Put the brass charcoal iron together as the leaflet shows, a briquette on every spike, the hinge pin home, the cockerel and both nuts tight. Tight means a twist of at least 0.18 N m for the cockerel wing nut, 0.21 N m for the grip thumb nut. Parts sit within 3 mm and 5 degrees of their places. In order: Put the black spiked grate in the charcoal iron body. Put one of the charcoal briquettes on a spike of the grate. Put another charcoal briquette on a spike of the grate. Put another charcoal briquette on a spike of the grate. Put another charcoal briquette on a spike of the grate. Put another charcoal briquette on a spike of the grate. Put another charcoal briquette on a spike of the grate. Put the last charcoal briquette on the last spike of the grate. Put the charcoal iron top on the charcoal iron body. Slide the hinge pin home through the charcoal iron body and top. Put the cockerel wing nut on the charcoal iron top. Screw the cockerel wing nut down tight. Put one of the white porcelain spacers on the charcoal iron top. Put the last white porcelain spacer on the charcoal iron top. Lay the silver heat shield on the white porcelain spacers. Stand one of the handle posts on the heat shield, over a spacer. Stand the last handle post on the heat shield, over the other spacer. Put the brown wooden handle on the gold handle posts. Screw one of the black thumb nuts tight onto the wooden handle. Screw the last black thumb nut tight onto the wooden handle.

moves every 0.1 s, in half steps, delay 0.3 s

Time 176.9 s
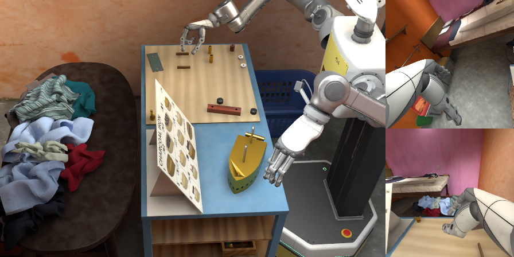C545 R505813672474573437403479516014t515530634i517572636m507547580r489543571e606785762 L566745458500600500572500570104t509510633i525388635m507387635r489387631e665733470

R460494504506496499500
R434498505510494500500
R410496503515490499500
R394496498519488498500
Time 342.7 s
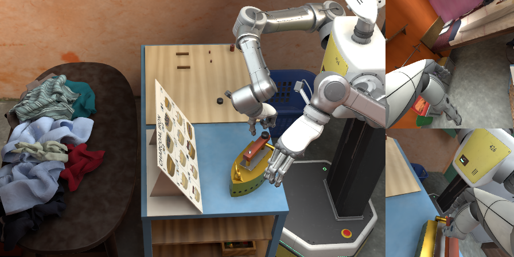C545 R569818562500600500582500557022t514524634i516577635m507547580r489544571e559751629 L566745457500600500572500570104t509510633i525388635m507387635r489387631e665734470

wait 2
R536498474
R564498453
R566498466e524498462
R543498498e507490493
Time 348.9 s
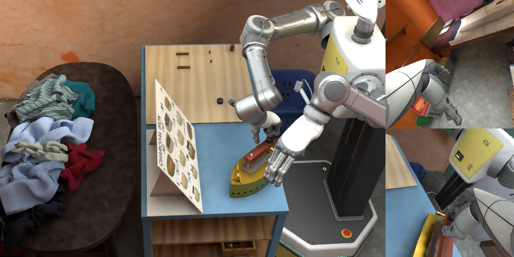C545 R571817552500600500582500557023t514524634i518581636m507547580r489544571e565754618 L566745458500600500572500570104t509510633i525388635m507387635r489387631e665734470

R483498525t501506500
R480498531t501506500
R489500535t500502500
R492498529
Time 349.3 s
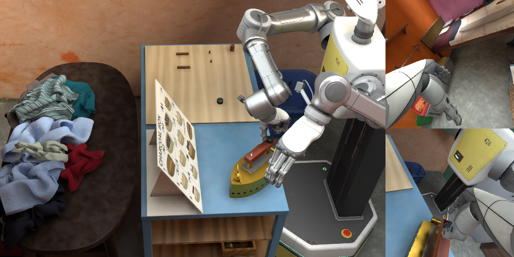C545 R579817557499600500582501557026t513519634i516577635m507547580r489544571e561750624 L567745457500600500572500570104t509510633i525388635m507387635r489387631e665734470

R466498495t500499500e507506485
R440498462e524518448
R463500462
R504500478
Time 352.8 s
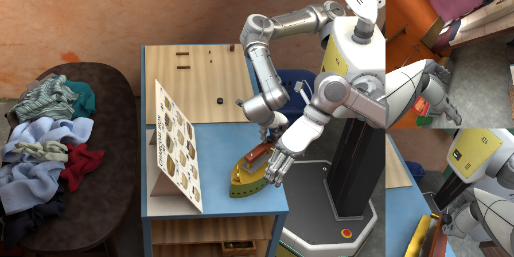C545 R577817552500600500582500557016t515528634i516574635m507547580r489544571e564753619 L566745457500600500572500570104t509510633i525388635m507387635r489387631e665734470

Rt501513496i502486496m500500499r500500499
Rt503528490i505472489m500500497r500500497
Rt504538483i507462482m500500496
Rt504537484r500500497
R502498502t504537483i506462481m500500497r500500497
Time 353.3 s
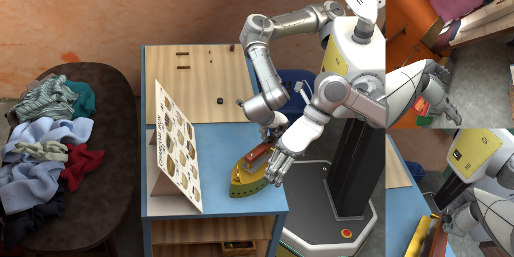C545 R578817552500600500582500557010t515532634i516570635m507547579r489544570e564753619 L566745457500600500572500570104t509510633i525388635m507387635r489387631e665734470

Rt504537483m500500497r500500497
Rt504537483m500500497r500500497
Rt504536483m500500497r500501497
Rt504536483i506462481m500500497r500501497
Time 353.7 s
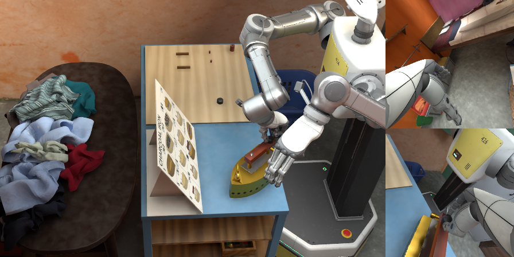C545 R577817552500600500583500556009t516533633i517570635m507547575r489544566e564753619 L566745457500600500572500570104t509510633i525388635m507387635r489387631e665734470

R504498503500504500500t504536483m500500497e505494497
R504498503500530500500t504536483m500501497r500501498e493490513
R502498502500558500500t504536484
R501498504500574500500t504536484m500501498r500501499
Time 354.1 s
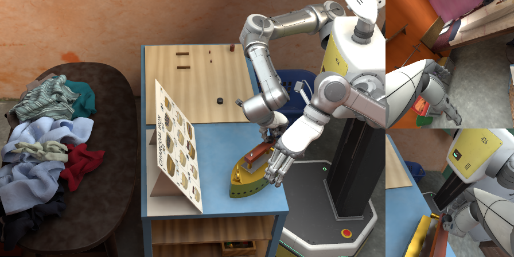C545 R577817552500600500583500556009t516533633i517570635m507547571r489545562e564753619 L566745457500600500572500570104t509510633i525388635m507387635r489387631e665734470

R501498504500576500500t504537483i506463482m500501499r500501499e472482558
R502498502498574500500t505537483e472486562
R502498502498570500500t505537483i506464482e471496564
R502496502498566500500t505537483
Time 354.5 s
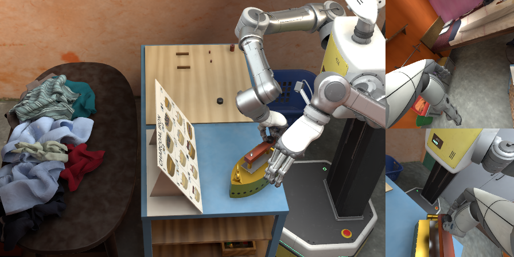C545 R578818552500600501598500518009t516533634i518569635m507548568r489546561e560750626 L566745457500600500572500570104t509510633i525388635m507387635r489387631e665734470

R500496500498562500500t505538483
R500496500498556500500t505538483
R500496502498552502500t505538483e502458533
R500496502498548502500t505538483
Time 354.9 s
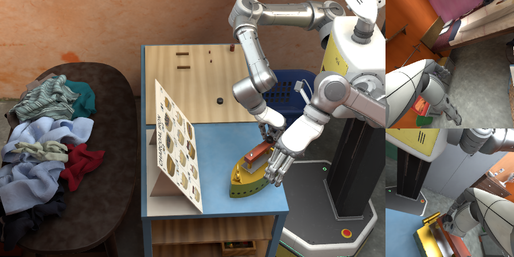C545 R578818552500600501596500471009t516533634i518568635m507549568r489546560e555747639 L566745457500600500572500570104t509510633i525388635m507387635r489387631e665734470

R500496502498540500500t505538483
R500496502498526500500t505538482i505465483
Rt505538482
Rt506538482
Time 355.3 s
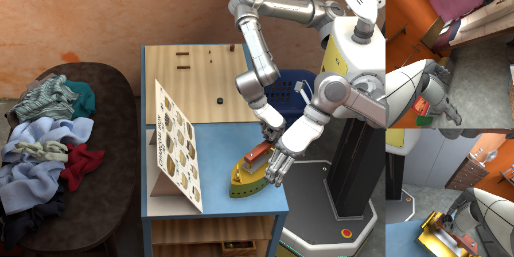C545 R578818552500600501580500440009t516532634i518567635m507549568r489546560e555739646 L567745457500600500572500570104t509510633i525388635m507387635r489387631e665734470

R500496502t505538483
Rt504529489i502473489
Rt501510497i500490497
Rt500499500i499500500
Ri498500500
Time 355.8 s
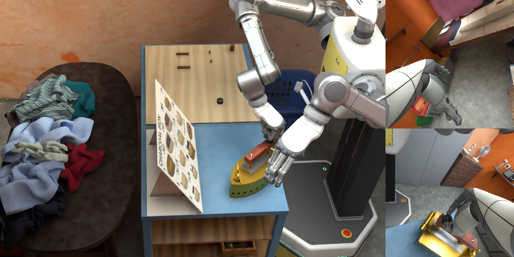C545 R578818552501600500576500435009t516533634i520568635m507549568r489546560e555736648 L566745457500600500572500570104t509510633i525388635m507387635r489387631e665734470

Rt500499500i499500500
Ri499500499
Rt500497499i499502499
Rt499493500i498507500m500499504r500499503
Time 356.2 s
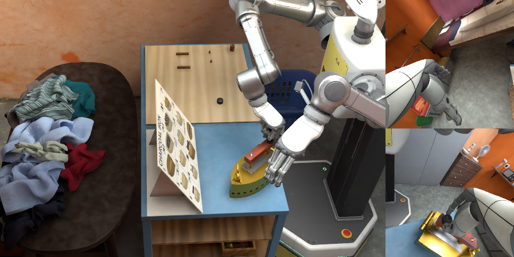C545 R578817552500600500575499434013t515531634i521570636m507549568r489546560e556736648 L566745457500600500572500570104t509510633i525388635m507387635r489387631e665734470

Ri498509500m500499506r500499506
Ri497506500m500500506r500499506
Ri498501500m500500507r500499506
Ri499498500m500500506r500499505
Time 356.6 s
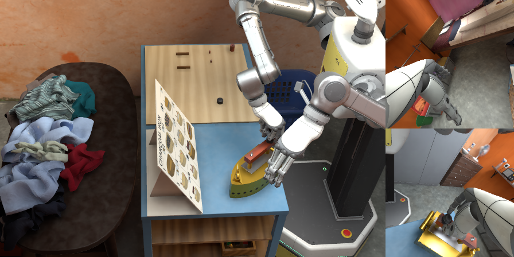C545 R577818552500600500575500434019t515526634i519575635m507548570r489546562e556736648 L566745457500600500572500570104t509510633i525388635m507387635r489387631e665734470

Rm500499504r500499504
Rm500500502r500499502
hold
hold
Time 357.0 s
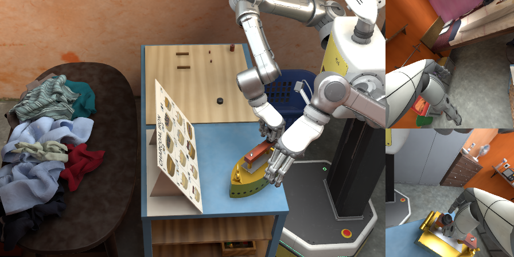C545 R578818552500600500575500434023t514523634i517578635m507547579r489544570e556736648 L566745457500600500572500570104t509510633i525388635m507387635r489387631e665734470

R502498502500464500500e492540476
R502498502500426500500
R502500500500408500500e499580435
R502500500502408500500
R504498501502408500500e527544412
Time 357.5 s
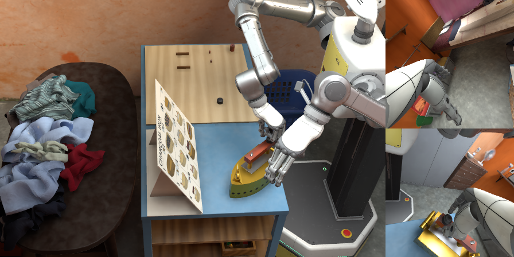C545 R578817552500600500585500447023t514523634i517578635m507547580r489543571e555738647 L567744458500600500572500570104t509510633i525388635m507387635r489387631e665734470

R504498503502406500500
R504498503502408502500e544518413
R504498503502414500500e550496422
R502498502502444500500
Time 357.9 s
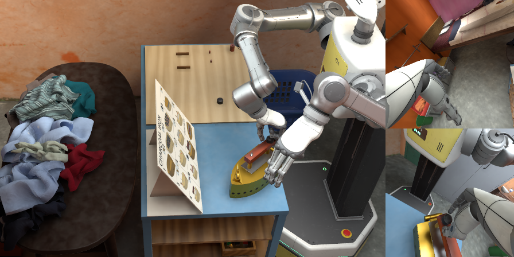C545 R577817552501600500599500511023t514523634i517578635m507547580r489543571e556751633 L566745457500600500572500570104t509510633i525388635m507387635r489387631e665734470

hold
hold
hold
hold
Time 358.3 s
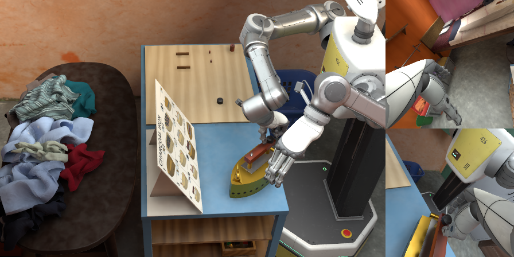C545 R578817552501600500583499556023t514523634i517578635m507547580r489543571e564753619 L567745457500600500572500570104t509510633i525388635m507387635r489387631e665734470

hold
R504498501500500502500t501503500i500497500
Rt501504500i500496500
R502498502498498502500i500496500
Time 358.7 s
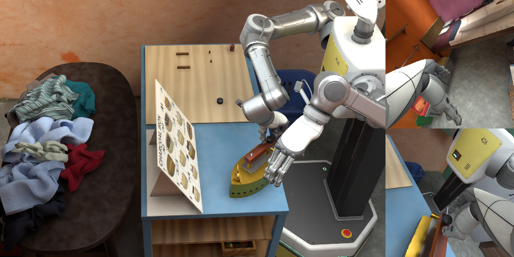C545 R578817552500600500583499556023t514523634i517578635m507547580r489543571e564753619 L566745457500600500572500570104t509510633i525388635m507387635r489387631e665734470

Rt501503500i500496500
R502498502500500500500t500503500i499496500
Rt500503500i499496500
Rt501503500i499500500
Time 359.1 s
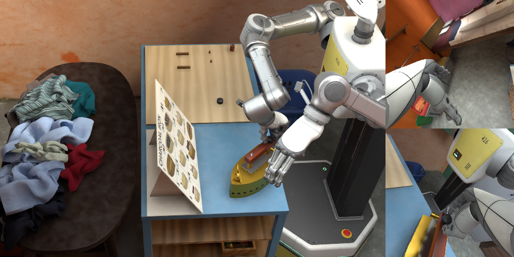C545 R578817552499600500582501557017t515527634i517574635m507547580r489543571e564752619 L566745457500600500572500570104t509510633i525388635m507387635r489387631e665734470

Rt500503501i500501500
R502498502500516500500t500504501e499494504
R504498503500544500500t501512497i503484496m500500499r500500499
R504498503500562500500t503527489i505470489m500500496r500500497
R501498504498568500500t504538482i507461482r500500497e474486550
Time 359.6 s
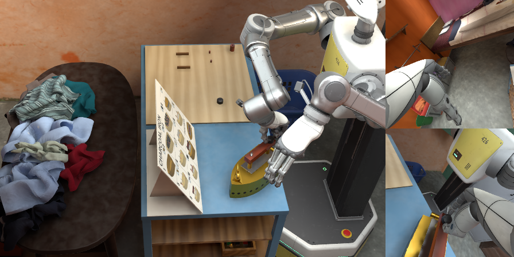C545 R578817552500600500582500557014t515530634i516573636m507547580r489543571e564752619 L566745457500600500572500570104t509510633i525388635m507387635r489387631e665734470

R501496504498566500500t504538482i506464482m500500497r500500497
R499496504498560500500t505539482i506464482m500500497r500500497
R499496504498554500500t505539482m500500497r500500497e476498548
R500496502500550500500t505539482m500500497r500500497
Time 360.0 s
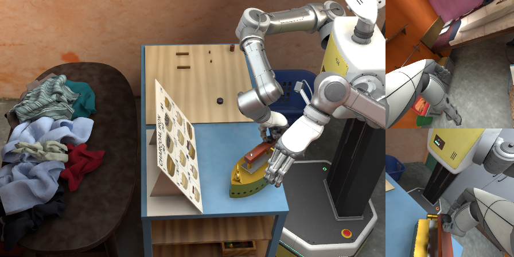C545 R578818552499600501598501522009t516532634i517568635m507547577r489544568e560749626 L566745457500600500572500570104t509510633i525388635m507387635r489387631e665734470

R500496502500538500500t505539482m500500497r500501497
R499496504498522500500t505539482m500500497r500501497
Rt505539482m500500497
Rt506539482m500501497r500501498
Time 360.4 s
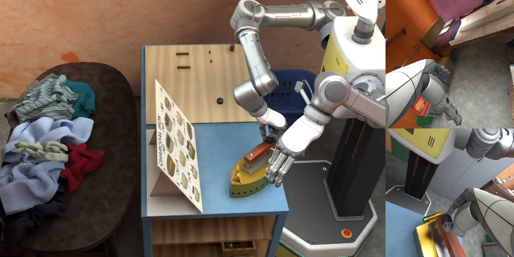C545 R578818552499600501599501485009t515532634i519567635m507548573r489544565e556747636 L566745457500600500572500570104t509510633i525388635m507387635r489387631e665734470

Rt506539482
Rt503521493i501481493m500500499
Rt500499500i500499500m500499502r500499501
Ri500501500
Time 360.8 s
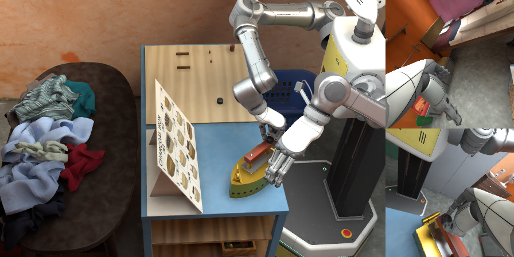C545 R578818552500600501597500477010t515532634i519567635m507548569r489545561e555746638 L566745457500600500572500570104t509510633i525388635m507387635r489387631e665734470

hold
Rt500500499
R502498500t500499500i500500499
Rt499495500i500503500r500500501
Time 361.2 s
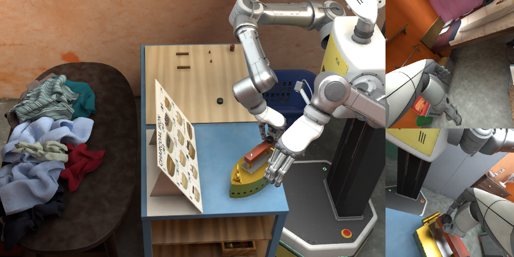C545 R578817552500600500597500476013t515530634i519570636m507547570r489544562e555746639 L566745458500600500572500570104t509510633i525388635m507387635r489387631e665734470

Rt499493500i499509500m500500505r500499505
Rt499495500i497509500m500500507r500499506
Ri498505500m500500507r500499506
Ri498500500m500500505r500500504
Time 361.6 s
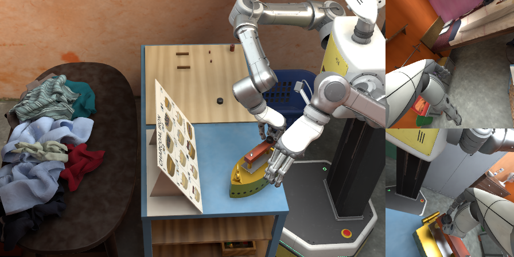C545 R578817552500600500597500475017t515527634i519573635m507547570r489544562e555746639 L566745457500600500572500570104t509510633i525388635m507387635r489387631e665734470

Rt500501500i499498500r500500503
Rt500501500
hold
hold
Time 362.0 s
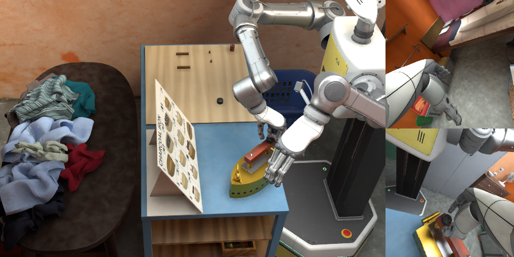C545 R578817552500600500597500475024t514523634i516579635m507547579r489543570e555746639 L566745457500600500572500570104t509510633i525388635m507387635r489387631e665734470

Rt501503500i500497500
Rt501505500i500496500
Ri500496500
Rt501504500i500496500
Rt501504500i500496500
Rt501504500i500495500
Rt500499500i500495500
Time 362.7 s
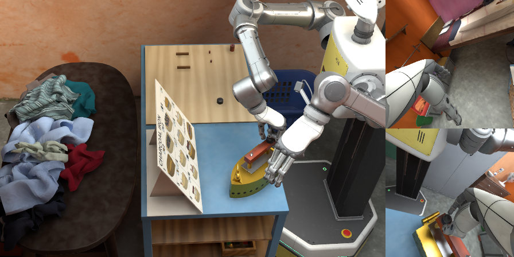C545 R578817552500600500597500475017t515528634i516575635m507547579r489543571e555746639 L566745457500600500572500570104t509510633i525388635m507387635r489387631e665734470

Rt501507498i501493498
Rt502523493i503479493m500500498r500501498
Rt504536485i506467485m500500496r500500497
Rt505539482i507464482r500500497
Rt504539483i507463482m500500497r500500497
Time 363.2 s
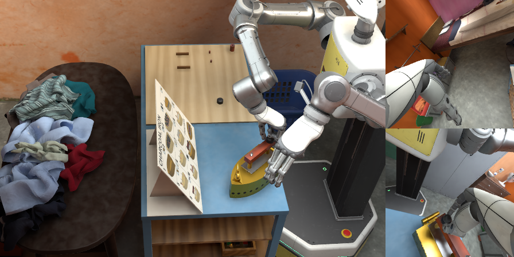C545 R578817552500600500597500475013t515530634i516571636m507547579r489543571e555746639 L566745457500600500572500570104t509510633i525388635m507387635r489387631e665734470

Rt504538483m500500497r500500497
Rt504538483m500500497r500500497
R503498507t504538482m500500497r500501497
R500498510500496500500t504538482m500500497r500501497
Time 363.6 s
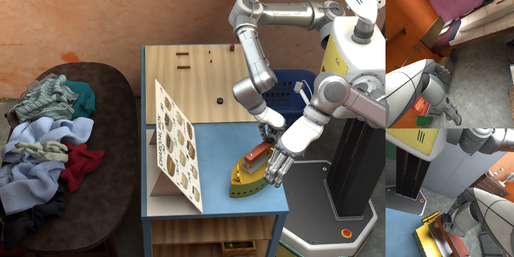C545 R578818552500600500597500475009t516533634i516569635m507547575r489543567e555746639 L566745457500600500572500570104t509510633i525388635m507387635r489387631e665734470

R499498514500494500500t504538483m500500497r500501497
R496498522502492500500t504537483m500500497r500501498
R491498527502490500500t504537483m500501498
R485498534500488500500t504537483i507461481m500501498r500501499
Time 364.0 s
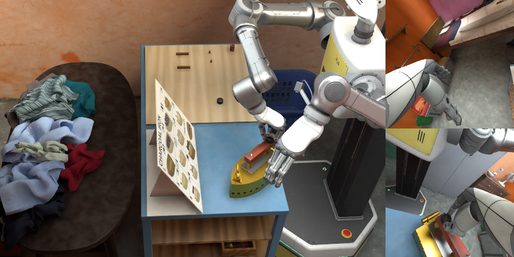C545 R577817552500600500597500476009t516533634i517570635m507547571r489544563e555746639 L566745457500600500572500570104t509510633i525388635m507387635r489387631e665734470

R483498535500486502500t504537483r500501499
R481498533502486502500t504537483
R482498529502486500500t504537483
R480498529502486500500t504537483
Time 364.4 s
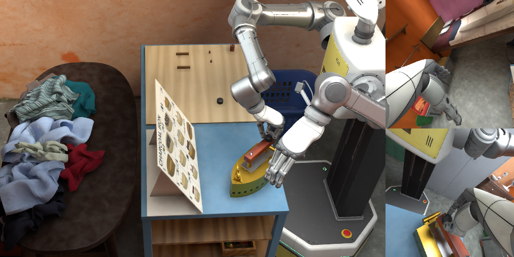C545 R576817555500600500599500483010t516533634i517570635m507548568r489546561e554748640 L567745457500600500572500570104t509510633i525388635m507387635r489387631e665734470

R478498528500486500500t504537483
R476498530500486502500t504536483
R474498530502486502500t504536484
R476498528502486500500t504536484
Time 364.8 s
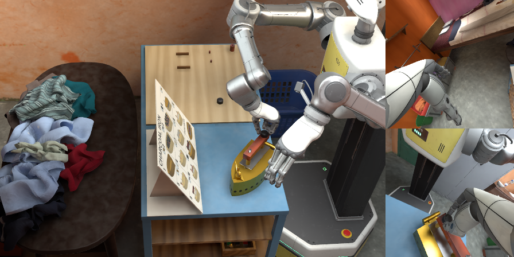C545 R573817560500600500600500494009t516534634i517570635m507548568r489546560e553750642 L567745457500600500572500570104t509510633i525388635m507387635r489387631e665734470

R479498522500488500500t504536484
R482496521500490502500t503535484
R482496519502492502500t503534484e502496498
R485498515502494502500t503534484i508460480
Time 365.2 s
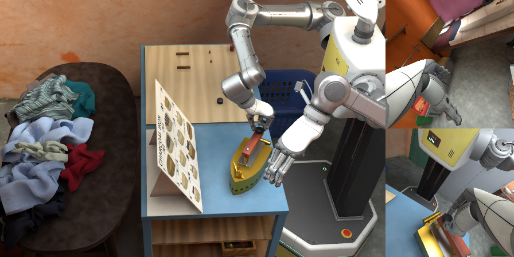C545 R568818564500600500600500505008t516535633i516570635m507548568r489546560e552751644 L566745457500600500572500570104t509510633i525388635m507387635r489387631e665734470

R489498512502496500500t503534484
Rt503533484
R494496509500500502500t503533485
R494496509500500502500t502532485
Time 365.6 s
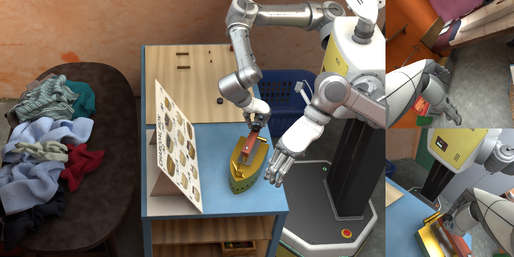C545 R565818567500600500599500511007t516536633i516571635m507548568r489546560e552751644 L567745457500600500572500570104t509510633i525388635m507387635r489387631e665734470

Rt502532485
R501498504500500500500t502532485
Rt502532486
Rt502533485
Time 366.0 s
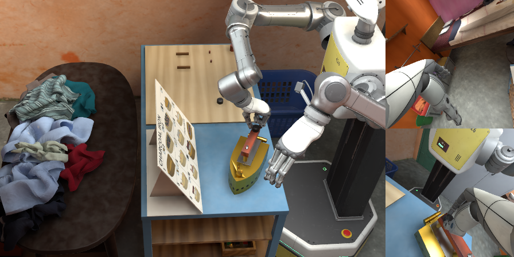C545 R565818567500600500599500512007t516537633i516571635m507548568r489546560e552752644 L567745457500600500572500570104t509510633i525388635m507387635r489387631e665734470

Rt502533485
R502498502t502533485
Rt502533485
Rt502533485
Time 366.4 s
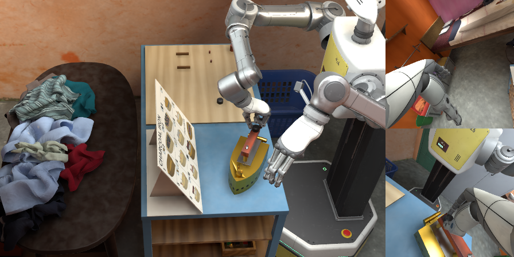C545 R565818567500600500599500512007t516536633i516571635m507548567r489546560e552752644 L566745457500600500572500570104t509510633i525388635m507387635r489387631e665734470

Rt502533485
R502498502t502533485
Rt502533485
Rt502533485
Rt502533485
Rt501527489i506467486
R499496504t500511497i502487497
R495496507t500499500i500501500
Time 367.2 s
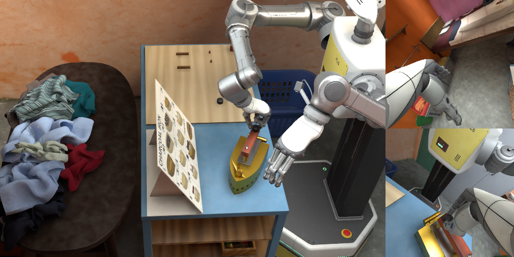C545 R566818567500600500599500512007t516536633i516570635m507548567r489546560e552752644 L566745457500600500572500570104t509510633i525388635m507387635r489387631e665734470

R495496507500500502500
Rt500499500
R499498504t500498500i501498499
Rt500497500i501499499
Rt499492500i501503499m500499503r500499503
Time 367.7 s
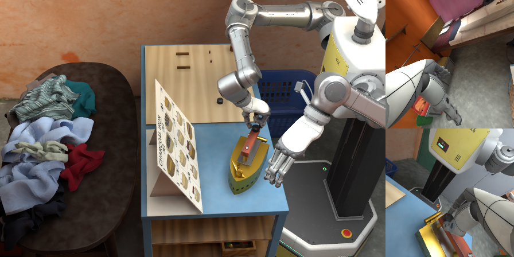C545 R565817567500600500599500512010t516535633i516575636m507548567r489546560e552752644 L567745457500600500572500570104t509510633i525388635m507387635r489387631e665734470

Rt498491501i500505500m500498507r500499506
Ri500505500m499498508r500499506
Ri500502500m499500507r500499506
R504498501i500499500m500501505r500499505
